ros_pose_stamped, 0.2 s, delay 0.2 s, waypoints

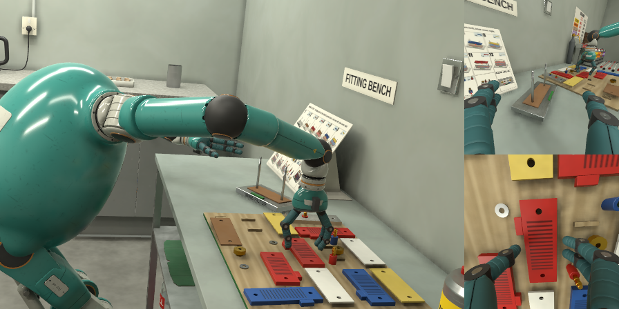R 459 -527 38, 0 0 -100, 94 -35 0, 66, tips 0 -42 146, 12 41 147, -12 41 147. L 559 19 129, 42 -90 -9, -91 -42 0, 126, tips 0 75 145, 12 -74 147, -12 -74 147. Base. Camera -479 -1547 583, 54 80 -24, 84 -53 11
right_pose: {position: {x: 0.4593, y: -0.5274, z: 0.0381}, orientation: {x: 0.821, y: 0.571, z: 0.000, w: 0.001}}
right_gripper: {position: 0.0658}
right_thumb: {thumb_x: 0.0000, thumb_y: -0.0420, thumb_z: 0.1457}
right_index: {index_x: 0.0115, index_y: 0.0408, index_z: 0.1466}
right_middle: {middle_x: -0.0115, middle_y: 0.0410, middle_z: 0.1466}
left_pose: {position: {x: 0.5590, y: 0.0194, z: 0.1288}, orientation: {x: 0.620, y: -0.398, z: 0.570, w: 0.364}}
left_gripper: {position: 0.1261}
left_thumb: {thumb_x: 0.0000, thumb_y: 0.0751, thumb_z: 0.1455}
left_index: {index_x: 0.0115, index_y: -0.0741, index_z: 0.1465}
left_middle: {middle_x: -0.0115, middle_y: -0.0741, middle_z: 0.1465}
base: {forward: 0.0000, left: 0.0000, turn_left: 0.000}

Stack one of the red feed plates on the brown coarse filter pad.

right_pose: {position: {x: 0.4591, y: -0.5275, z: 0.0320}, orientation: {x: 0.819, y: 0.574, z: 0.000, w: -0.001}}
right_gripper: {position: 0.0655}
right_thumb: {thumb_x: 0.0000, thumb_y: -0.0415, thumb_z: 0.1457}
right_index: {index_x: 0.0115, index_y: 0.0410, index_z: 0.1465}
left_pose: {position: {x: 0.5594, y: 0.0198, z: 0.1287}, orientation: {x: 0.621, y: -0.396, z: 0.571, w: 0.362}}
base: {forward: -0.0006, left: -0.0001, turn_left: 0.000}
